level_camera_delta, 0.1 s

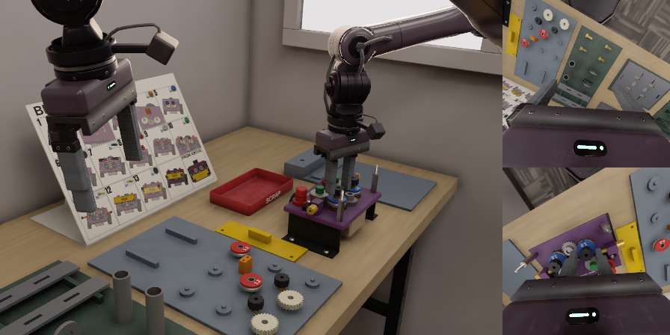R 193 430 969, 0 100 0, -81 0 -59, 34. L -154 237 550, 11 99 9, -22 11 -97, 110. Base. Camera 541, 1 38 93, 100 -3 0

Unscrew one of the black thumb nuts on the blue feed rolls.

R500501500500496500486 L500500500 B500500500
